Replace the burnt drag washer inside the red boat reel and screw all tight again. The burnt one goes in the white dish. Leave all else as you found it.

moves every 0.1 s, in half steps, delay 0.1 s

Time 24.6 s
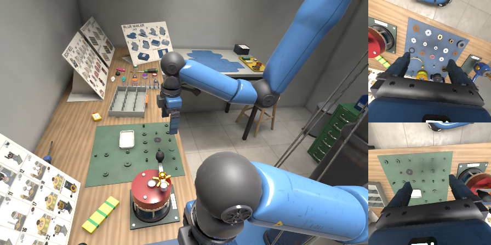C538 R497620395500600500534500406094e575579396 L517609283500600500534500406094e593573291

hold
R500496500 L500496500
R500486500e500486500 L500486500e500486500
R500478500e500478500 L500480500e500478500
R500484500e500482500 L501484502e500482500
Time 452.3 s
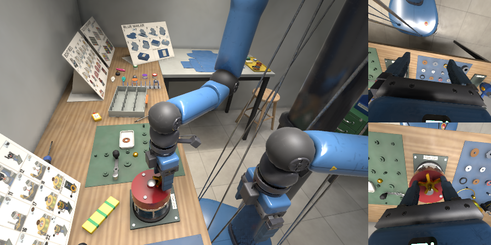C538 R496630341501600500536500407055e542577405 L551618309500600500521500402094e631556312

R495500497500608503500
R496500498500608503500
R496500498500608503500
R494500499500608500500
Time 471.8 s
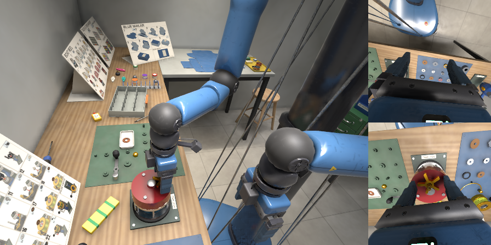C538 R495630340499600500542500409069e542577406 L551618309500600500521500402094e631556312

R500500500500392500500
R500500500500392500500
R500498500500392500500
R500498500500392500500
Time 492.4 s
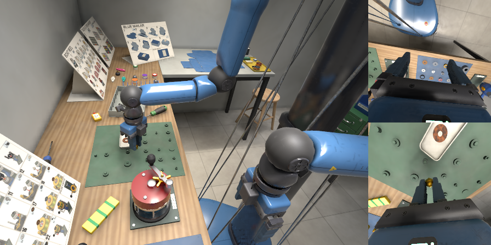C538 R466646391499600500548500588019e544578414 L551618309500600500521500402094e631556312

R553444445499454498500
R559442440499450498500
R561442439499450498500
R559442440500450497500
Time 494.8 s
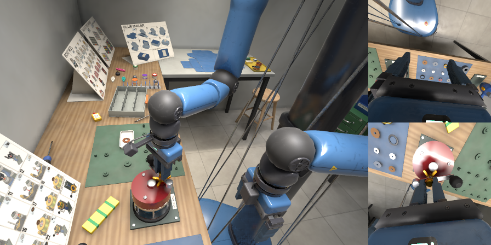C538 R496623341500600500432500574019e541577405 L551618309500600500521500402094e631556312

hold
R499502498500504500500
R499502498500516500500
R499502498500534500500
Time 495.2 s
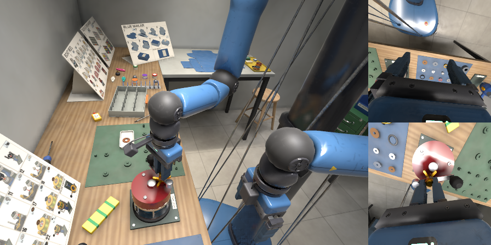C538 R496623341500600500433500574019e541577405 L551618309500600500521500402094e631556312

R499502498500562500500
R499502498500588500500
R499502498500600500500
R499502498500602500500
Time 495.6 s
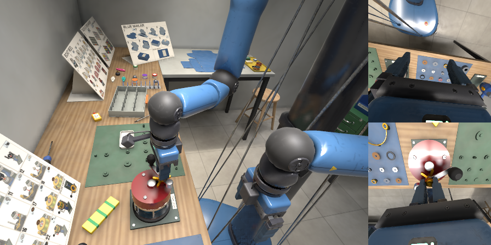C538 R496623341500600500471500596019e541577405 L551618309500600500521500402094e631556312

R497502500498602501500
R497502500498602501500
R497502500500604500500
R497502500500604500500
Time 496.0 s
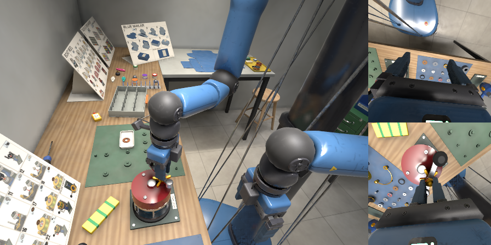C538 R496623340500600500554500584019e541577405 L551618309500600500521500402094e631556312

R497502500500602500500
R498502501500602500500
R498502501500602500500
R498502501500602500500
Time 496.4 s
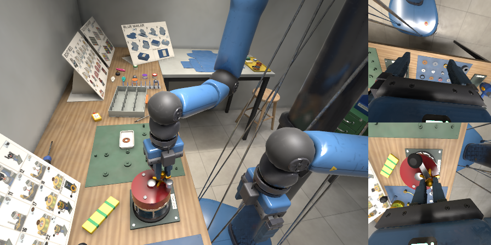C538 R496623340500600500595500531019e541577405 L551618309500600500521500402094e631556312

R498502501500604500500
R500502500500604500500
R500502500500602500500
R500502500500602500500
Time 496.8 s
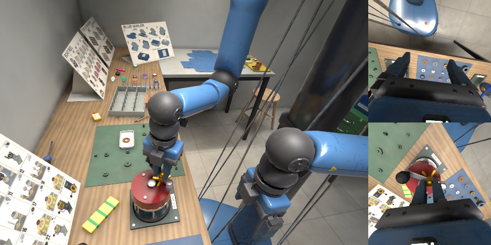C538 R495623340500600500590500456019e541577405 L551618309500600500521500402094e631556312

R500502500500602500500
R500502500500602500500
R500502500500602500500
R500502500500602500500
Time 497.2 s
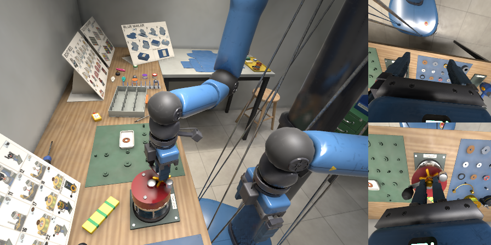C538 R495623341500600500533500406019e541577405 L551618309500600500521500402094e631556312

R500502500500602500500
R502502499500602500500
R502502499500602500500
R502502499500602500500
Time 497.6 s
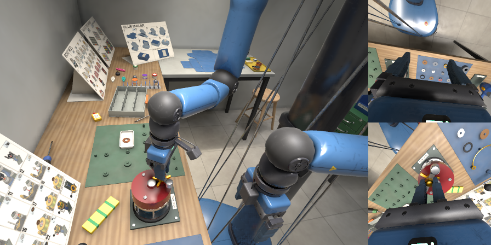C538 R495623341500600500450500413019e541577405 L551618309500600500521500402094e631556312

R502502499500602500500
R500502497498598501500
R500502497498576501500
R500502497500548500500
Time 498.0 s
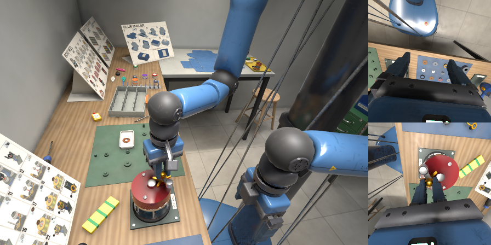C538 R495623341500600500407500462019e541577405 L551618309500600500521500402094e631556312

R500502497500524500500
hold
hold
R500502497500500500515
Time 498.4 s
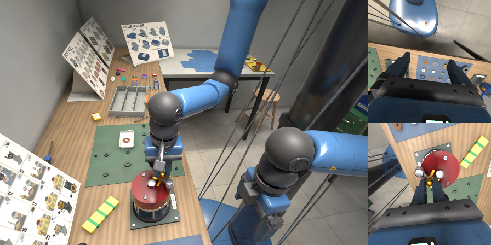C538 R495623341500600501401500484019e541577405 L551618309500600500521500402094e631556312

R500502497500500500507
hold
hold
hold
hold
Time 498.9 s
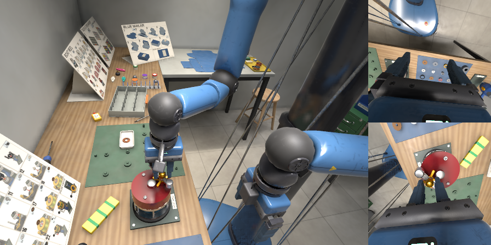C538 R495624340500600501401500484026e541577405 L551618309500600500521500402094e631556312

R500496500500498500500
R498490501500484500500
R498486501500466500500
R500490500500434500500
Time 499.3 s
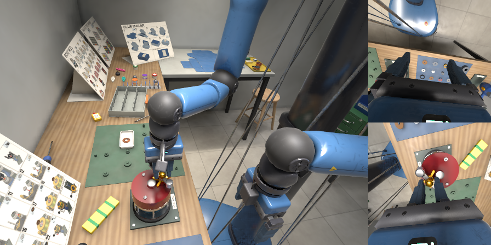C538 R495622340500600501403500476026e541577404 L551618309500600500521500402094e631556312

R500496500500406500500
R500500500500396500500
R500500500500392500500
R500500500500392500500
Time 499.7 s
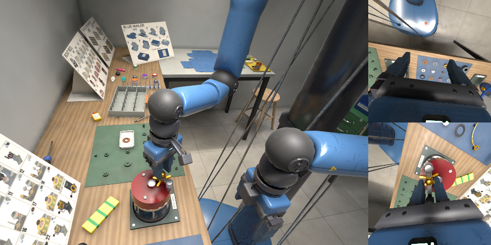C538 R495621340499600500441500419026e541577405 L551618309500600500521500402094e631556312

R501500502502392499500
R501500502502392499500
R500500500500392500500
R500500500500392500500
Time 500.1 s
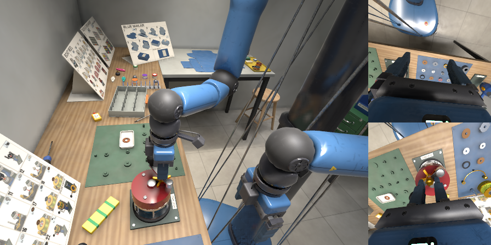C538 R495621341500600500520500402026e541577405 L551618309500600500521500402094e631556312

R500498500500392500500
R500498500502392499500
R500500500502392499500
R500500500500392500500
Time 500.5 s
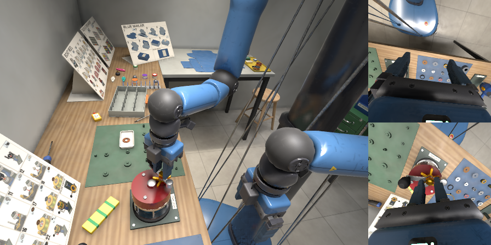C538 R495621341500600500585500448026e541577405 L551618309500600500521500402094e631556312

R500500500500390500500
R500500500500392500500
R500500500500392500500
R500500500500392500500
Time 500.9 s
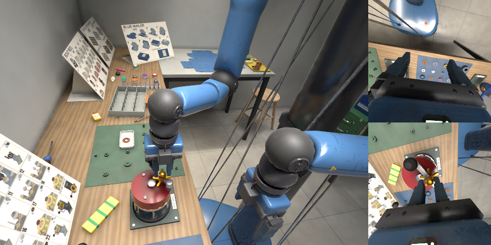C538 R495621341500600500596500528026e541577405 L551618309500600500521500402094e631556312

R500500500500392500500
R500500500500392500500
R500498500500392500500
R500498500500392500500
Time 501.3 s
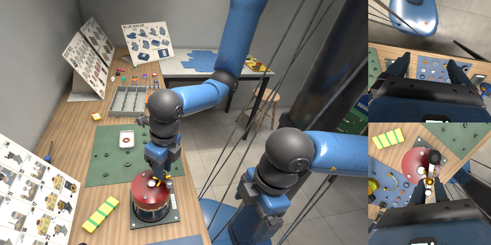C538 R495622341500600500545500590026e541577405 L551618309500600500521500402094e631556312

R500500500500392500500
R500500500500392500500
R500500500500396500500
R500508500500422500500
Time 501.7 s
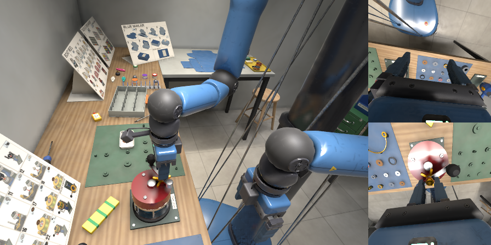C538 R495621341500600500465500594026e541577405 L551618309500600500521500402094e631556312

R500514500500452500500
R500510500500478500500
R500502500500494500500
hold
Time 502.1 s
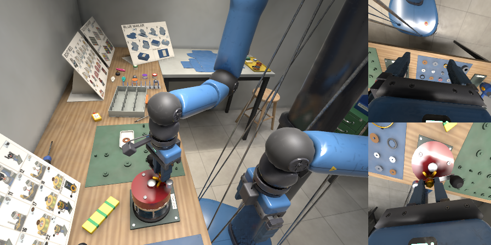C538 R495623340500600500437500578026e541577405 L551618309500600500521500402094e631556312

R500500500500500500474
hold
hold
hold
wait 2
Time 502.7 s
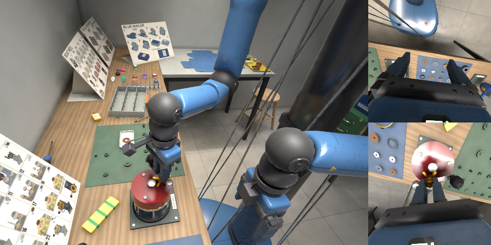C538 R495624340500600500437500578019e541577405 L551618309500600500521500402094e631556312

R500498500500502500500
R500498500500516500500
R500498500500534500500
R500498500500566500500
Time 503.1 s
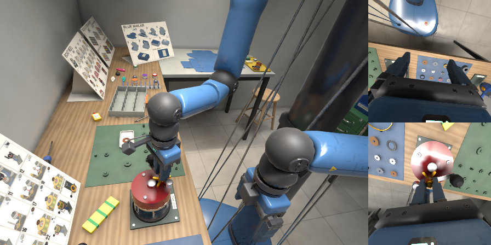C538 R495624340500600500444500583019e541577405 L551618309500600500521500402094e631556312

R500498500500594500500
R500498500500606500500
R502500499500608500500
R502500499500608500500
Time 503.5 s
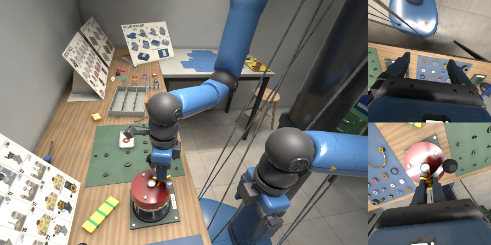C538 R495624341500600500521500598019e541577405 L551618309500600500521500402094e631556312

R502500499500608500500
R502500499501608502500
R502498499501608502500
R500500497500608500500
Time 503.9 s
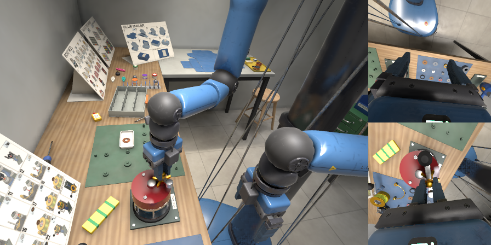C538 R495624341500600500586500551019e541577405 L551618309500600500521500402094e631556312

R500500497498608501500
R500500497498608501500
R500500497500608500500
R499500498500608500500
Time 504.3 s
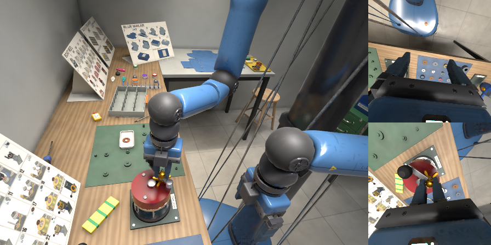C538 R496624341500600500598500481019e541577405 L551618309500600500521500402094e631556312

R499500498498608501500
R499500498498608501500
R499500498500610500500
R499500498500610500500
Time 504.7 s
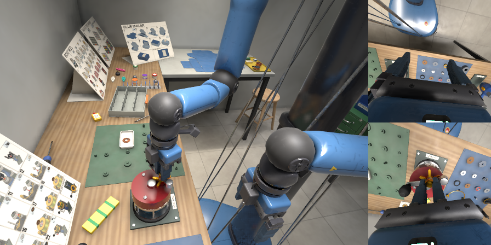C538 R496624341500600500553500415019e541577405 L551618309500600500521500402094e631556312

R499500498498608501500
R499500498498608501500
R497500500500608500500
R497500500500608500500
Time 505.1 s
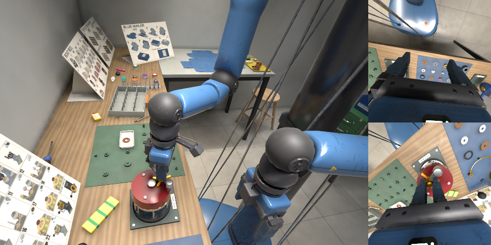C538 R496624341500600500473500404019e541577405 L551618309500600500521500402094e631556312

R497500500501610502500
R497498500501608502500
R498498501501604502500
R498498501500578503500
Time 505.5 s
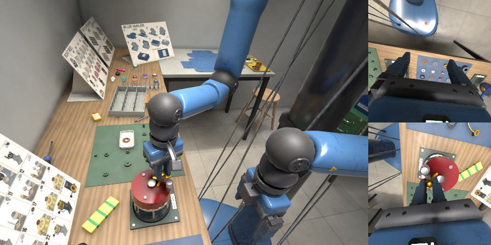C538 R496624340500600500411501454019e541577405 L551618309500600500521500402094e631556312

R498498501500548500500
R498498501500524500500
hold
hold
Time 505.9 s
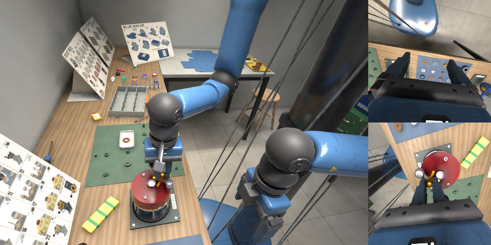C538 R496624340500600500401500485019e541577405 L551618309500600500521500402094e631556312

R498498501501498502514
R498498501501498502507
hold
hold
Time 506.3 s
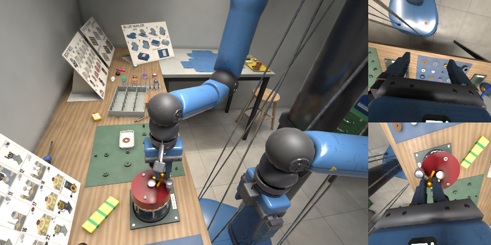C538 R495624340500600500401500484020e541577405 L551618309500600500521500402094e631556312

hold
R500500500500500500500
R502500499500498500500
R500492500500484500500
R500486500500466500500
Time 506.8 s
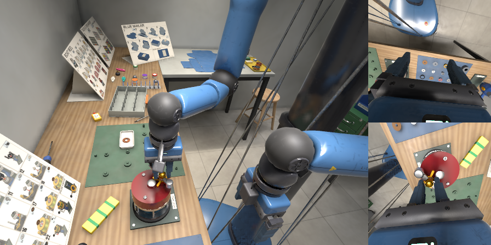C538 R495623340500600500402500482026e541577405 L551618309500600500521500402094e631556312

R500490500500434500500
R500496500500406500500
R501500502500394500500
R501500502500392500500
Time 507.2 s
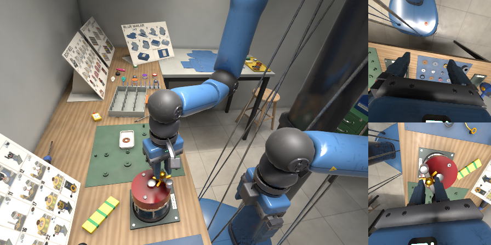C538 R495622340500600500426500433026e541577405 L551618309500600500521500402094e631556312

R500500500500392500500
R500500500500392500500
R500500500502392499500
R500500500502392499500
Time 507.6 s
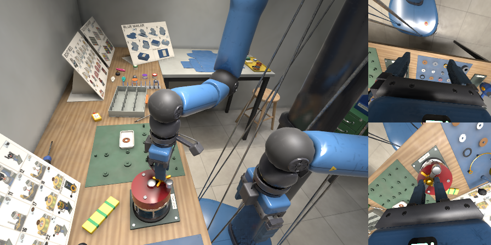C538 R495622341500600500489500401026e541577405 L551618309500600500521500402094e631556312

R500498500500392500500
R500498500500390500500
R500500500500392500500
R500500500500392500500
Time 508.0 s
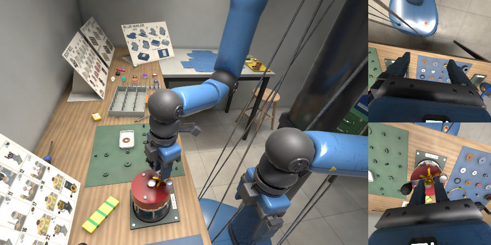C538 R495622341500600500566500425026e541577405 L551618309500600500521500402094e631556312

R500500500500392500500
R500500500500392500500
R500500500500392500500
R500500500500392500500
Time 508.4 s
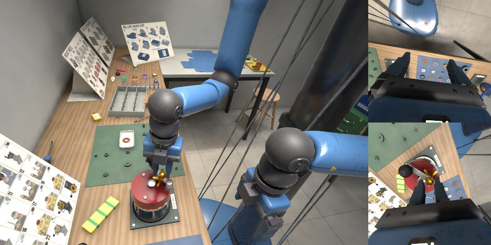C538 R495622341500600500600500497026e541577405 L551618309500600500521500402094e631556312

R500500500501392502500
R500498500501392502500
R500498500500392500500
R500500500500392500500
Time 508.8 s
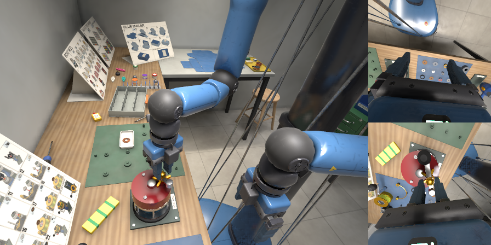C538 R495622341500600500570500572026e541577405 L551618309500600500521500402094e631556312

R500500500500392500500
R500500500500392500500
R500500500500392500500
R500500500500398500500
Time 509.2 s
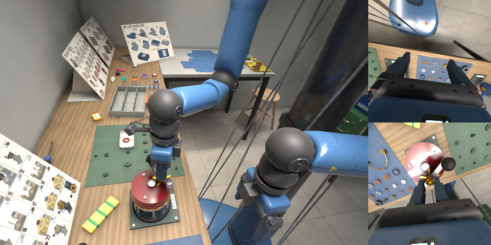C538 R495622340500600500494500600026e541577405 L551618309500600500521500402094e631556312

R500506500500422500500
R500512500500452500500
R501510502500476500500
R501504502
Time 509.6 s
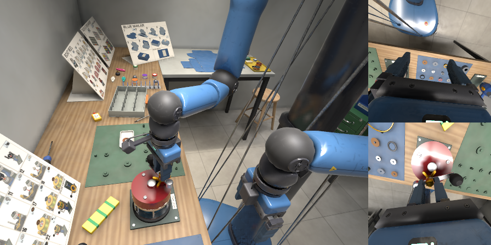C538 R495623340500600500438500578026e541577405 L551618309500600500521500402094e631556312

hold
R500500500500502500474
hold
hold
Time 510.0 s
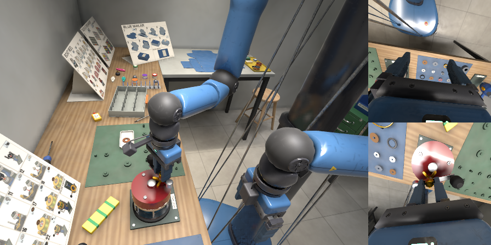C538 R495624341500600500437500578026e541577405 L551618309500600500521500402094e631556312

hold
hold
hold
R500500500500502500500
R500500500500514500500
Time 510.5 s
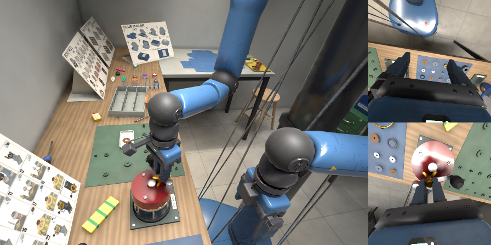C538 R495624341500600500437500578019e541577405 L551618309500600500521500402094e631556312

R500500500500534500500
R500500500500566500500
R500500500500594500500
R500500500500606500500
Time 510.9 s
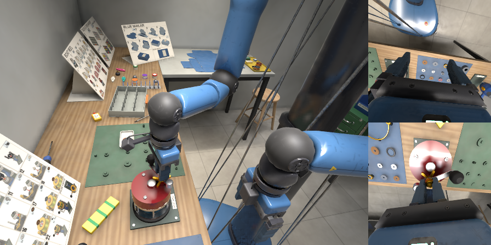C538 R495624341500600500462500592019e541577405 L551618309500600500521500402094e631556312

R500500500500608500500
R500500500500608500500
R500500500500608500500
R500500500500608500500
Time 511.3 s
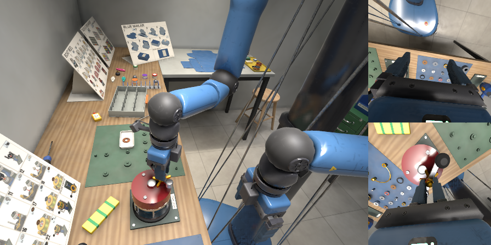C538 R495624341500600500550500587019e541577405 L551618309500600500521500402094e631556312

R500500500500608500500
R499500498500608500500
R499500498500608500500
R499500498500608500500
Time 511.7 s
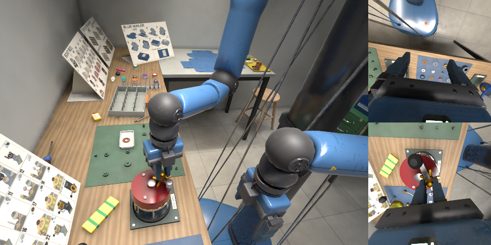C538 R495624341500600500595500532019e541577405 L551618309500600500521500402094e631556312

R499500498500608500500
R499500498498608501500
R499500498498608501500
R499500498500610500500
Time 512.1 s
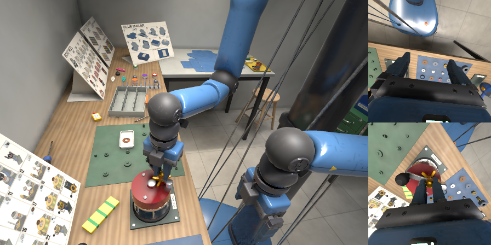C538 R496624341500600500588500452019e541577405 L551618309500600500521500402094e631556312

R499500498500608500500
R499500498500608500500
R499500498500608500500
R499500498501608502500
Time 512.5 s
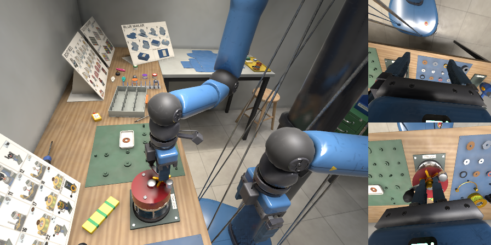C538 R496624341500600500524500403019e541577405 L551618309500600500521500402094e631556312

R499500498501608502500
R499500498498608501500
R499500498498608501500
R499500498500610500500
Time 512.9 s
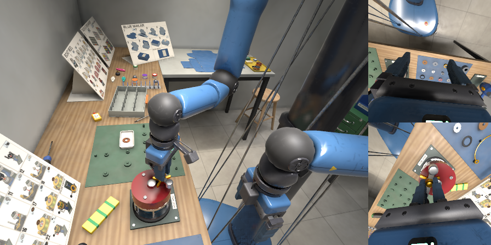C538 R496624341500600500445500416019e541577405 L551618309500600500521500402094e631556312

R500500500500604500500
R500500500500578500500
R500500500501548502500
R500500500501524502500
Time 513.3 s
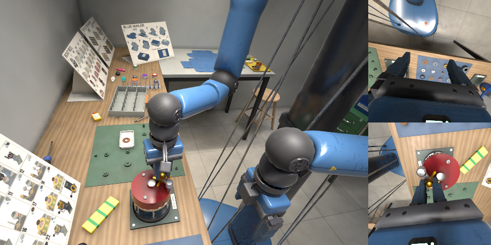C538 R496624341501600500403501474019e541577405 L551618309500600500521500402094e631556312

hold
hold
R500500500500500500515
R500500500500500500507
hold
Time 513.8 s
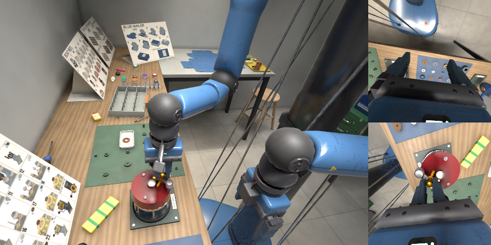C538 R495624340500600500401500485019e541577405 L551618309500600500521500402094e631556312

hold
hold
hold
R500498500500496500500
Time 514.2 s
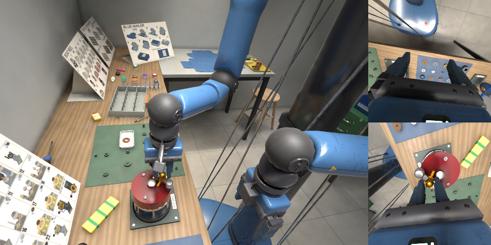C538 R495624340500600500401500485026e541577405 L551618309500600500521500402094e631556312

R500490500500484500500
R500484500500466500500
R500490500500434500500
R500498500500406500500
